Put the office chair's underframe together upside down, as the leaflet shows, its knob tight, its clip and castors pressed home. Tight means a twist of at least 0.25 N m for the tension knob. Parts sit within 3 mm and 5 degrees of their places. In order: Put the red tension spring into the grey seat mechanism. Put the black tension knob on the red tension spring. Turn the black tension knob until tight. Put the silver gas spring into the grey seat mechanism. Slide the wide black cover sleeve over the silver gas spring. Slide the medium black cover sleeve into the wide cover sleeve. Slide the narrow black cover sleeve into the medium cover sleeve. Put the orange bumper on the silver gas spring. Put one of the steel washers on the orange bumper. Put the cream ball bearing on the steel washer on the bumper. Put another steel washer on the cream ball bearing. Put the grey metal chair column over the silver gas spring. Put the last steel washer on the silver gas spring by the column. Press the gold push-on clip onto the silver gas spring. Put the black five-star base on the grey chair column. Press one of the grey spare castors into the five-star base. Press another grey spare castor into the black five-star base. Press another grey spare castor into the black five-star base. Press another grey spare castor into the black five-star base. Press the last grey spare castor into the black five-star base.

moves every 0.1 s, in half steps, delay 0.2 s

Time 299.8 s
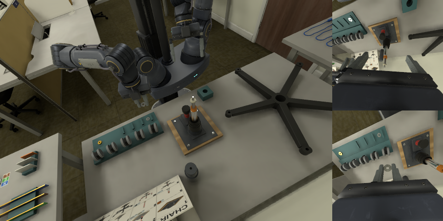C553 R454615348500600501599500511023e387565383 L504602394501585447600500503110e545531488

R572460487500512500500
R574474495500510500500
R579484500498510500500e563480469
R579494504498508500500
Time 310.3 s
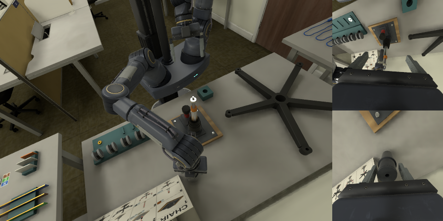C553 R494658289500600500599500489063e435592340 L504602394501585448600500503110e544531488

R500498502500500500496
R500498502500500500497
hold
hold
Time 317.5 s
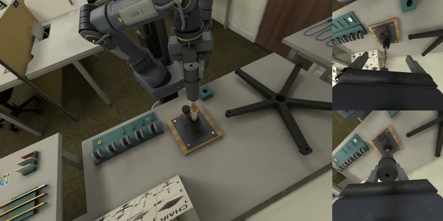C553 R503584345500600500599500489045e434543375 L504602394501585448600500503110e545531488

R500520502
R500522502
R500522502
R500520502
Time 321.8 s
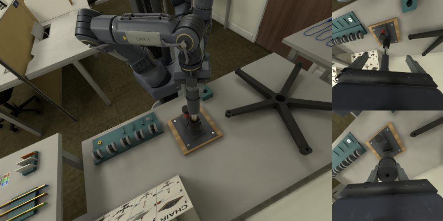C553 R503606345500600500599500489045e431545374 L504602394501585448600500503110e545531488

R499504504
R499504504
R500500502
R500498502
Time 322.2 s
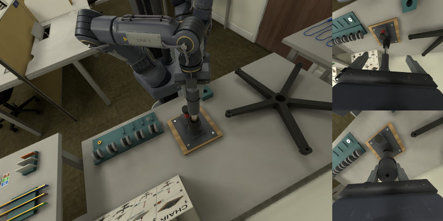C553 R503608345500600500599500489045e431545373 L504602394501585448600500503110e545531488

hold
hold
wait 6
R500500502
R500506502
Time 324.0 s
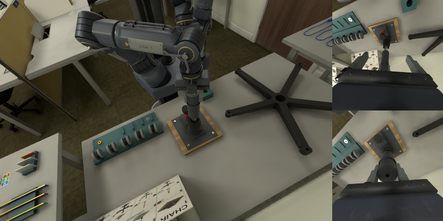C553 R503615345500600500599500489045e431546372 L504602394501585448600500503110e545531488

R500510502
R500504502
hold
hold
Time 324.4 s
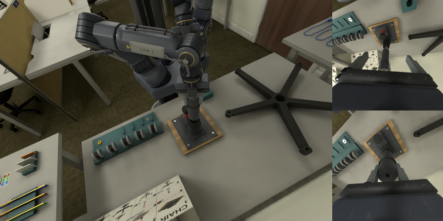C553 R503618345500600500599500489045e431547371 L504602394501585448600500503110e545531488

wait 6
R499498504
R499500504
R500500502
R500500502
R500502502
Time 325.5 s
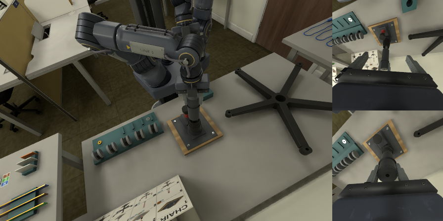C553 R503618345500600500599500489045e431547371 L504602394501585448600500503110e545531488

R500502502
R500502502
R500502502
R499502504
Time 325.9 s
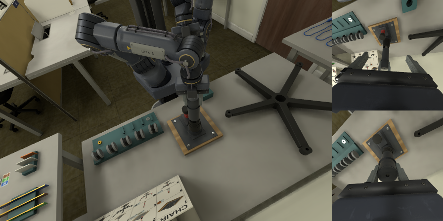C553 R503619345500600500599500489045e431547371 L504602394501585448600500503110e545531488

R499500504
hold
hold
hold
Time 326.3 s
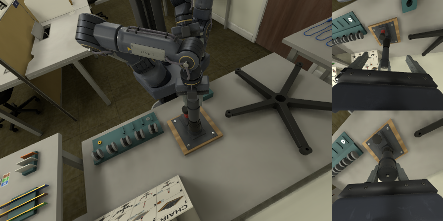C553 R503620345500600500599500489045e431547371 L504602394501585448600500503110e545531488

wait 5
R500500502
R500502502
R500504502
R500504502
R499504504
R499504504
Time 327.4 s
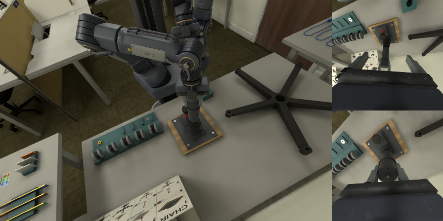C553 R503622345500600500599500489045e431547371 L504602394501585448600500503110e545531488

R500502502
R500500502
R500500502e497508493
R500502502
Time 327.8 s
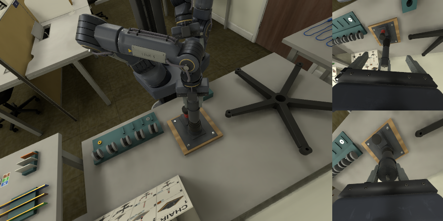C553 R503623345500600500599500489045e431547370 L504602394501585448600500503110e545531488

hold
hold
hold
hold
hold
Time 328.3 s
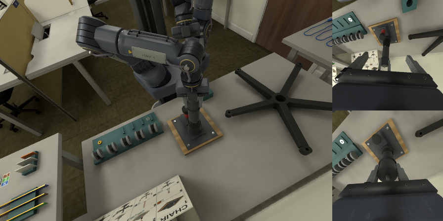C553 R503623345500600500599500489045e431548370 L504602394501585448600500503110e545531488

hold
hold
R500502502500500500517
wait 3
R500498502
hold
hold
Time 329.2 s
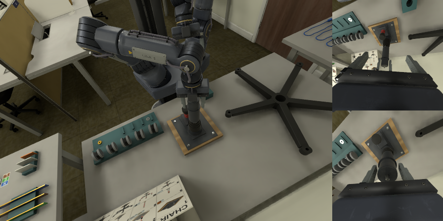C553 R503623345500600500599500489062e431548369 L504602394501585448600500503110e545532488

hold
R499478504
R499452504
R497426506
R489414506500502500494
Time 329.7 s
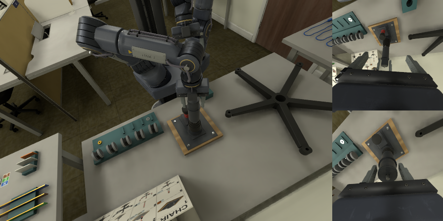C553 R503620345500600500599500489062e430547371 L504602394501585448600500503110e545532488

R462426509500510500500
R435446512500520500494
R414474517500526502493
R405494519500530502500
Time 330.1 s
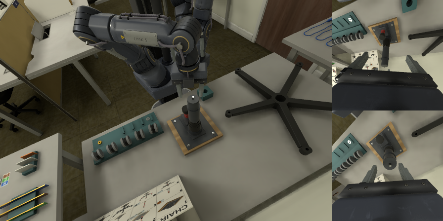C553 R498604346500600500599500484056e426541382 L504602394501585448600501503110e545532488

R405504517500532500500
R406506515500532500500
R407514518500532500494
R411526520500532500500
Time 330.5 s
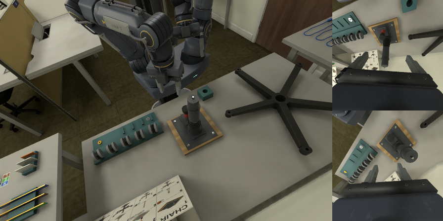C553 R478603350500600500593500462050e421534406 L504602394501585448600500503110e545532488

R424546527502532502493
R439560532502532502500e523492553
R447572533500534500500
R449578533500534500500
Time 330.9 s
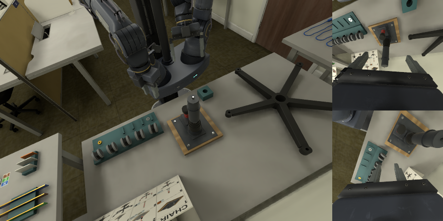C553 R460611355500600500581500441037e425531422 L504602394501585448600500503110e545531488

R452576532500530500500
R450578531500532502500
R452576532500532502503
R455576533500530500497
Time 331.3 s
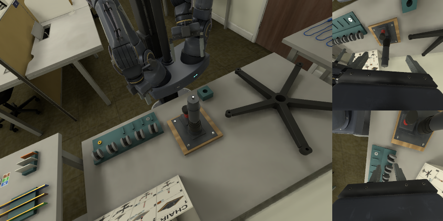C553 R449628362501600500564500423037e428531426 L504602394501585448600500503110e545531488

R460578531500528500500
R465580526500524500500
R476572518498516502500
R485568514500508502500
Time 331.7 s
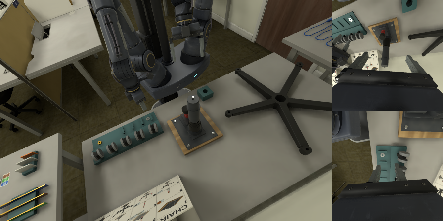C553 R440645368500600501545500411034e428531420 L504602394501585447600500503110e545531488

R492564509
R494568509
R497566508498500500500
R501562508
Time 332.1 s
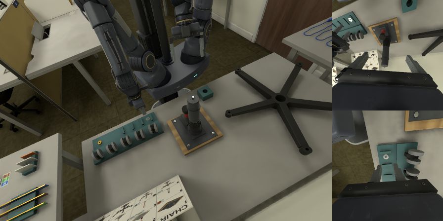C553 R437661371500600501541501409034e420535403 L504602394501585447600500503110e545531488

R503548505
R501530504
R500514502
hold
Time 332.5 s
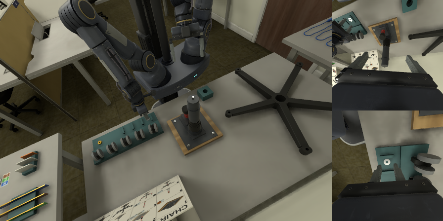C553 R437673372500600500541500409034e414542389 L503602394501585447600500503110e545531488

hold
hold
hold
hold
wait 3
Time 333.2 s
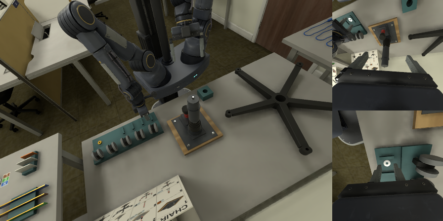C553 R437674372500600500540500409034e414542388 L504602394501585448600500503110e545531488

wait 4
R500506502
R501512504
R501518504
R499522504
R500520502
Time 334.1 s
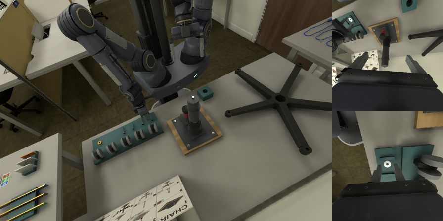C553 R437677372500600500540500409034e414544384 L504602394501585447600500503110e545531488

R500516502
R500512502e491516484
R502508500
R500504500
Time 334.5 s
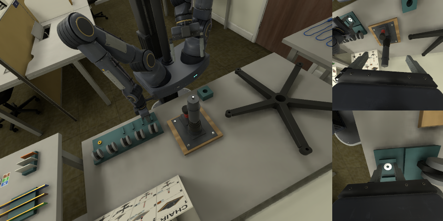C553 R437681373500600500541500409034e412548379 L504602394501585448600500503110e545531488

hold
hold
hold
hold
hold
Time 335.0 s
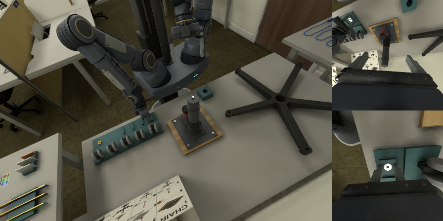C553 R437681373500600500541500409034e412548379 L504602394501585447600500503110e545531488

hold
hold
R500504500500500500497
hold
hold
R500500500
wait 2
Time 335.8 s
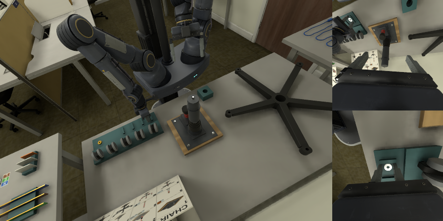C553 R437681373500600500540500409031e412548379 L504602394501585447600500503110e545531488

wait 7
R500500500500500500497
hold
hold
R500500502500500500497
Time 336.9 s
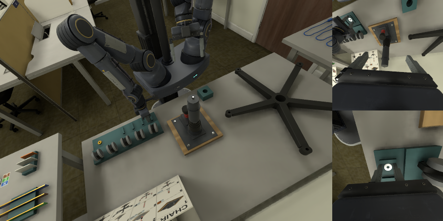C553 R437681373500600500541500409028e412548379 L504602394501585447600500503110e545531488

hold
R500500502500500500497
hold
R500500502500500500497
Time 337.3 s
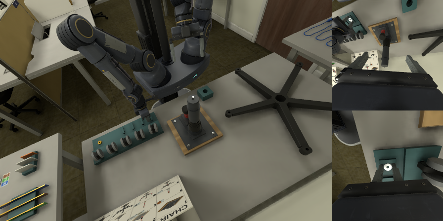C553 R437681373500600500541500409022e412548379 L504602394501585448600500503110e545531488

hold
hold
hold
hold
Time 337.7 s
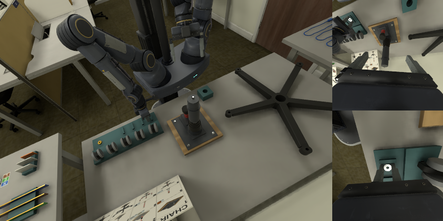C553 R437681373500600500541500409021e412548379 L504602394501585448600500503110e545531488

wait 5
R502496500
R502492500
R500486502
R499482504
R500476502
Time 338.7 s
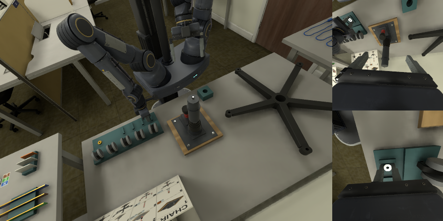C553 R437680372500600500541500409021e412547380 L504602394501585448600500503110e545531488

R500472500
R500476500
R502484502
R502492502
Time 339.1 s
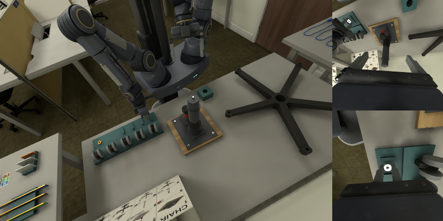C553 R437675373500600500541500409021e414542388 L504602394501585448600500503110e545531488

hold
hold
hold
hold
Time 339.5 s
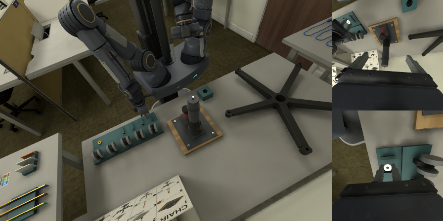C553 R437673373500600500541500409021e414541389 L504602394501585448600500503110e545531488

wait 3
R500480502
R500460502
R500438502
R500426498
R508422491500494500500
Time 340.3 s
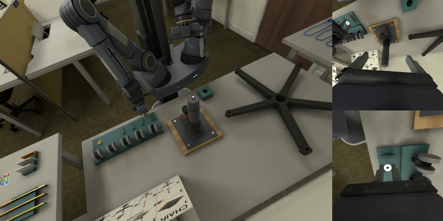C553 R437667373500600500541500409021e419536401 L504602394501585448600500503110e545531488

R515422484500488500500
R523426476500482500500
R530426469502476498500
R533432465502472498500
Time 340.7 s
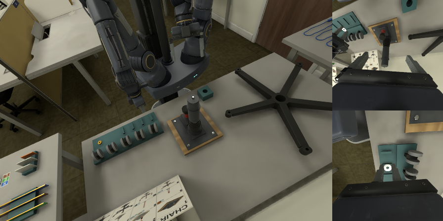C553 R439651370499600500546500411021e428531419 L504602394501585448600500503110e544531488

R533434461500472500500
R533434461500472500500
R533438463500472500500
R534436459500470500500
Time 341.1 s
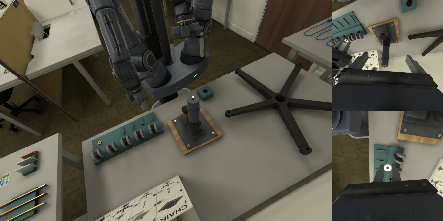C553 R446636362500600500563500422021e427531423 L504602394501585447600500503110e545531488

R534436459500472500500
R533436461500472500500
R535436464500472500500
R537436464500472500500
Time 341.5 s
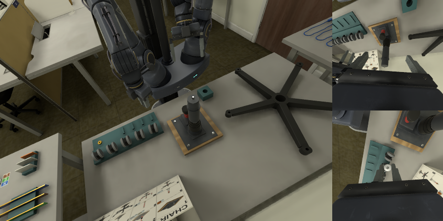C553 R453622353500600500578500438021e424532418 L504602394501585447600500503110e545531488

R539440466500472500500
R548448470500472500500
R557458478500474500500
R563470487500478500500
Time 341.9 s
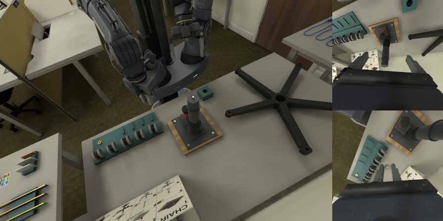C553 R461609345500600500590500456021e422533409 L504602394501585447600500503110e545531488

R564480497500482500500
R562490503500486500500
R566494506498486498500
R568496508500486498500
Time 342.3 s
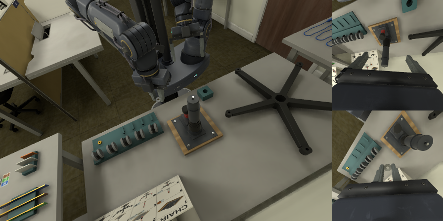C553 R475603343500600501596501471021e421536397 L504602394501585447600500503110e545531488

R563496510500488500500e513520439
R563496510500488500500
R565498510498488500500
R566500508498488500500
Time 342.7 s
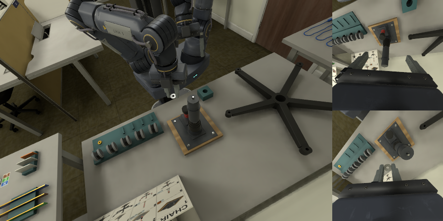C553 R489602344500600500598500480021e424540384 L504602394501585447600500503110e545531488

R558506506500490500500
R538516505500492500500
R518524503
R505520505
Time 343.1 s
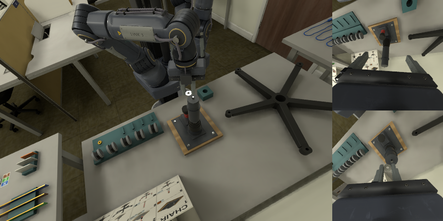C553 R502603345499600500599501488021e431544375 L504602394501585448600500503110e544531488

R501514504500500498500
hold
hold
hold
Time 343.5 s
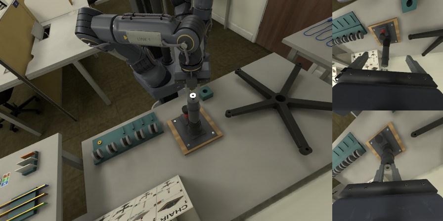C553 R503607345500600500599500489021e431545374 L504602394501585448600500503110e545531488

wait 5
R499502504
R501504504
R501504504
R499504504
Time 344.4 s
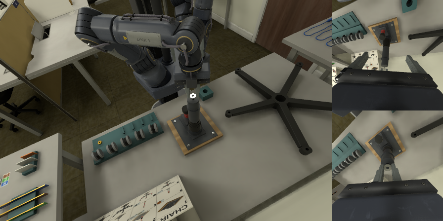C553 R503608345500600500599500489021e431545374 L504602394501585448600500503110e545531488

R499504504
R500504502
R500504502
R500504502
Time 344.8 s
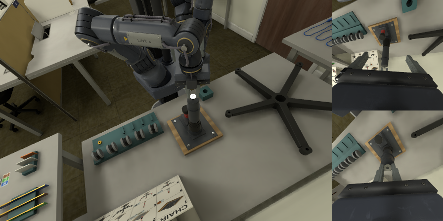C553 R503609346500600500599500489021e431545374 L504602394501585448600500503110e545531488

R499504504
R499506504
hold
hold
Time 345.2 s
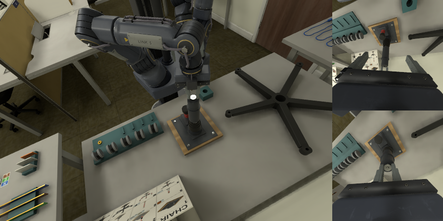C553 R504610346500600500599500489021e431545374 L504602394501585448600500503110e545531488

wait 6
R500500502
R500504502
R500506502
R500504502
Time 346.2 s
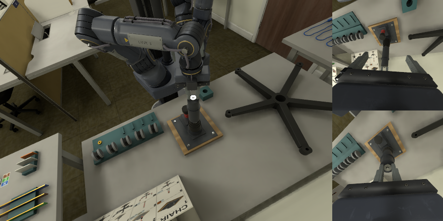C553 R504611346500600500599500489021e431545374 L504602394501585448600500503110e545531488

R498502502
hold
hold
hold
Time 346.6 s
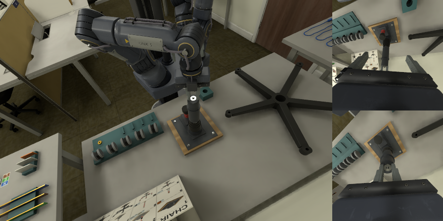C553 R503612346500600500599500489021e431545374 L504602394501585448600500503110e545531488

hold
R500498502500500500517
hold
hold
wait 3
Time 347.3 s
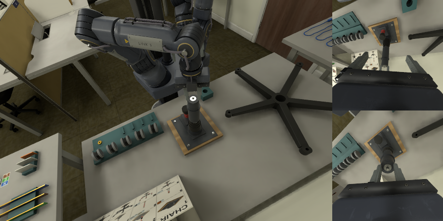C553 R503612346500600500599500489038e431545374 L504602394501585448600500503110e545531488

R500478502e498502498
R496458501
R469456502500496500500
R438468505500494500500
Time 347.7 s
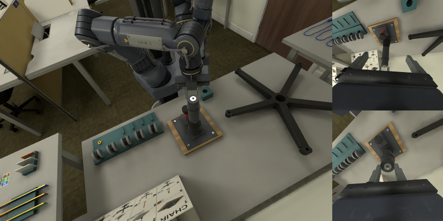C553 R503608346500600501599500489038e430545374 L504602394501585448600500503110e545531488

R416482503500492500500
R406494501500492500500
R408502502500492500500
R408504502500490502503
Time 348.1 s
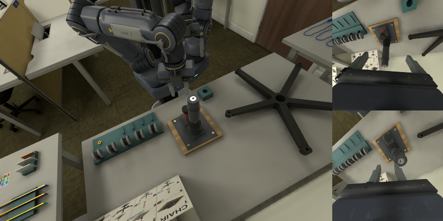C553 R487603346500600500600500495038e422539389 L504602394501585448600500503110e545531488

R404506501500490502500
R404506501500492500500
R402504500500492500497
R403504499500490502500
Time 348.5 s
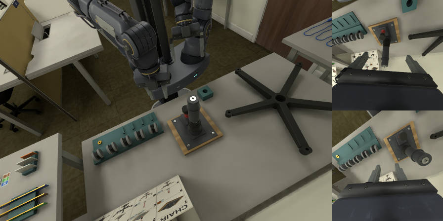C553 R466605346500600500600500501041e422533409 L504602394501585448600500503110e544531488

R409512496500490502500
R411524496500490500496
R415534497500490500508
R413540498500488502500
